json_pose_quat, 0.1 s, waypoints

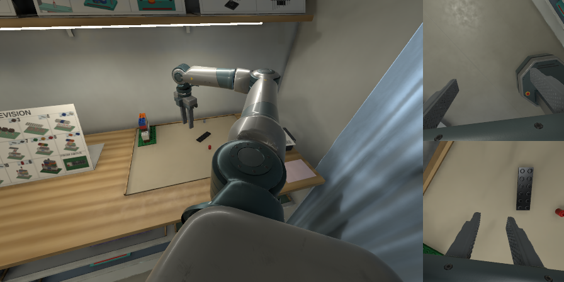R 406 -697 98, 1 -1 -100, -87 49 -1, 46. L 494 489 425, 0 0 -100, 0 -100 0, 128. Base. Head -72 41. Camera 78 -81 578, 23 -72 -66, -95 -30 0
{"right": {"position": [0.406, -0.697, 0.098], "rotation": [0.002, -0.504, 0.864, -0.005], "gripper": 0.046}, "left": {"position": [0.494, 0.489, 0.425], "rotation": [0.001, 1.000, 0.000, -0.001], "gripper": 0.128}, "base": [0.000, 0.000, 0.000], "head": [-1.264, 0.721]}

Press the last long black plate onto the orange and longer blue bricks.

{"right": {"position": [0.326, -0.716, 0.044], "rotation": [0.000, -0.564, 0.825, -0.002]}, "left": {"rotation": [0.000, 1.000, 0.000, -0.001]}, "head": [-1.260, 0.720]}
